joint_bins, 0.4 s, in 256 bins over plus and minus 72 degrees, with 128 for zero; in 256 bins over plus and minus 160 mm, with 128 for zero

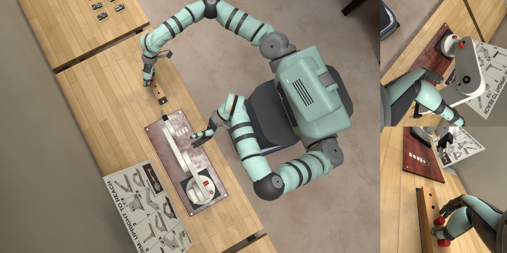R joints 71 76 -52 79 127 -68 -17, 624 -340 857, 0 0 -100, 66 75 0, 32, tips 13 17 104, 18 62 105, 4 62 105. L joints 132 35 -87 108 113 -127 -36, 545 15 1062, 99 15 0, 4 -25 97, 81, tips 13 11 103, 18 -89 104, 3 -90 105. Torso joints 142. Base. Camera 591 94 2055, -5 -14 -99, -94 34 0

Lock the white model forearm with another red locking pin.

128 128 128 128 128 128 128 104 128 128 128 128 128 128 128 128 128 126 144 140 139 122 138 132 255 128 128 128 128 128 128 128 128 128 128 128 128 128
